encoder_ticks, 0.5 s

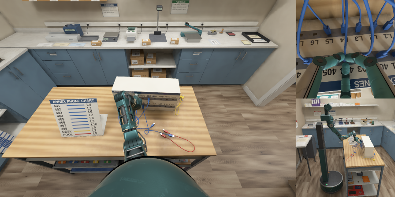R joints -18 29 83 -35 -102 -34, 641 88 165, 70 2 -71, 41 80 43, 9, tips 0 -11 154, 6 3 151, -18 10 153. Torso joints 842. Base. Head 0 50. Camera 106 0 833, 64 0 -77, 0 -100 0
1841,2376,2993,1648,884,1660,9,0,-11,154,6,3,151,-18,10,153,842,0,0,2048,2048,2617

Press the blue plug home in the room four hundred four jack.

1842,2377,2989,1648,886,1661,0,0,1,148,-4,-2,145,-17,10,153,842,0,0,2048,2049,2617
